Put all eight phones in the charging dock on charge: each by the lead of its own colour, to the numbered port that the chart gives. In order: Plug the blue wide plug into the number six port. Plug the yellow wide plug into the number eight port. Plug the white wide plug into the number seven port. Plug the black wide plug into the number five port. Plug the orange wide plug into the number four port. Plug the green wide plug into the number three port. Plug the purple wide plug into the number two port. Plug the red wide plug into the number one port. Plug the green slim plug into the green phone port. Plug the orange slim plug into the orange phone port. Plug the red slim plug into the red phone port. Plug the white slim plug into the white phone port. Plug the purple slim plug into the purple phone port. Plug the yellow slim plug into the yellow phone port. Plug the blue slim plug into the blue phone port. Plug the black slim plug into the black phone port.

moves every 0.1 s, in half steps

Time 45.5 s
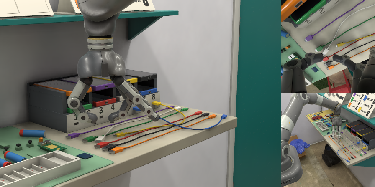C513 R476576515502600498599499515026t500474658i530624657m500523661r470623659e556466477

R505492507480572500500
R505492507483568501500
R505492507484562503500
R504496505487548501500
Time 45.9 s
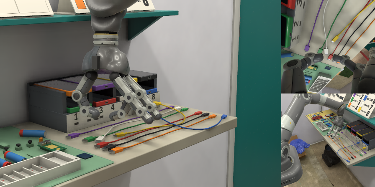C513 R477574516496599485593498463026t500474658i530624657m500523661r470623659e557464481

R503496503492530501500
R503498501496514502500
R501498502498504501500
hold
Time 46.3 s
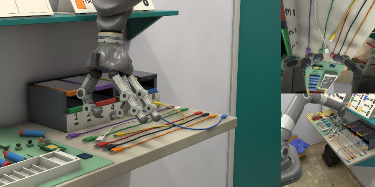C513 R477574516493598482586497449026t500474658i530624657m500523661r470623659e558463482

hold
hold
hold
hold
R516492491510506489500t500505500m500494500r500502498
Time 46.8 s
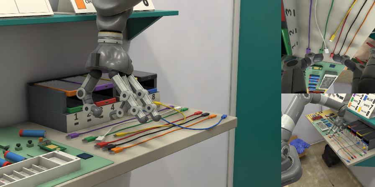C513 R478574516494598483586496449025t500474658i530624657m500523661r470623659e558463482

R532484482519510479500
R533478475523510477500t500505500
R532482482521510478500t500501499m500498498r500502498
R520488491513506486500t500501499i500495505m500496498r500499501
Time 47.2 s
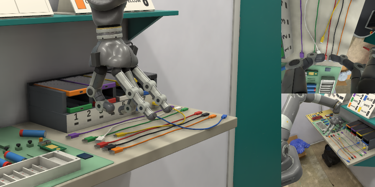C513 R485570512509600498581492442015t500479658i530624657m500517660r470622660e559462471

R507496497t500499499i500501500m500499499r500503497
R502500499501500497500t500501499i500497503m500497499r500501499
Rt500501500i500502498m500502501r500504496
Rr500505496
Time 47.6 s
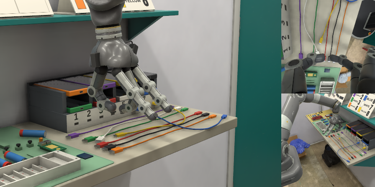C513 R485570512511599499580491441013t500479657i530622659m500516659r470621660e559463470

Rt500501501
Ri500503497r500503497
hold
hold
R500488500i500504496
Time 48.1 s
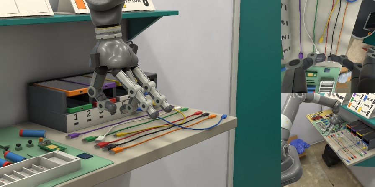C513 R485570512511599499581491441014t500480658i530622660m500517660r470625657e559463470

R500476500
R500472500
R502478499498498501500
R500486500
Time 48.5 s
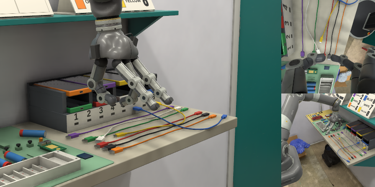C513 R485564512510599499581491442014t500480658i530622659m500517660r470625657e560460470

R501494502
hold
hold
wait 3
R497502499502488499500t500495500m500505500
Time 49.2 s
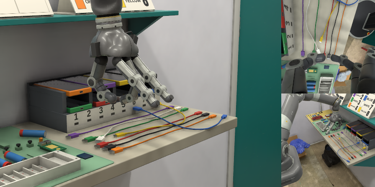C513 R485564512510599499581491442014t500480658i530622659m500517660r470625657e560460471

R496506500503472501500
R491510499505454502500
R489512500506438504500
R488516498506428504500
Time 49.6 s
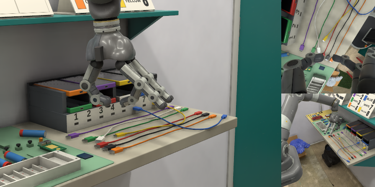C513 R483566512508600505596493473023t500476658i530622659m500522660r470625657e560460469

R487516499506424504500
R487516499507424506500e508486494
R487516501507424506500e511482500
R487516501507424506500
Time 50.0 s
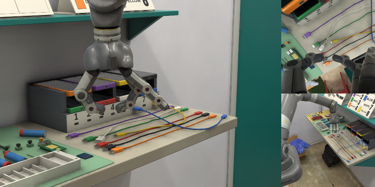C513 R480570512500599512595496531024t500475658i530622659m500522660r470625657e562458468

R486518502506426508500
R487518501505426507500
R488516503503428507500
R487516501501432508500e504490520
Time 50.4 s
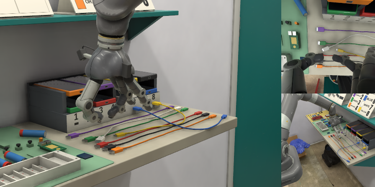C513 R477574512488599512562498578024t500475658i530622659m500522660r470625657e563455471

R488516503503438507500
R490512502502452506500
R494506502500468504500
R499502503499484503500
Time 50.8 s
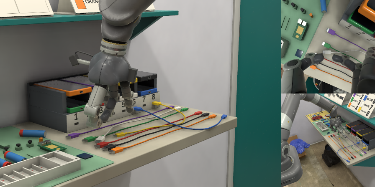C513 R474577513481598507531499595024t500475658i530622659m500522660r470625657e564454476

hold
hold
hold
hold
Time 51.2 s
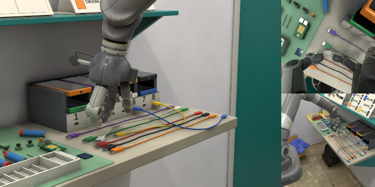C513 R474577513480598506526499596024t500475658i530622659m500522660r470625657e564454477

R500518500500502500500
R502534499500504500500
R502540499
R500534500500502500500
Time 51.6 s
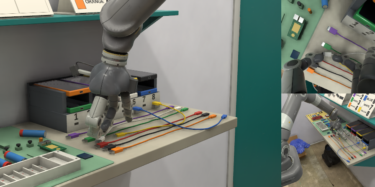C513 R474584513480598507528499596024t500475658i530622659m500522660r470625657e562457477

R500522500
R500510500
hold
hold
hold
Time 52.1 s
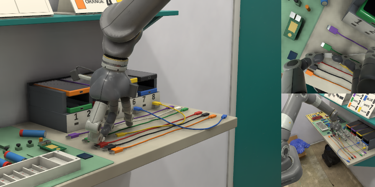C513 R474586513480598507529499596023t500476658i530622659m500522660r470625657e560458477

Rt500507500i500503497m500495500
hold
Rm500495500
Rt500499500i500503497m500499500
Rt500500499i500502499m500496498r500497503
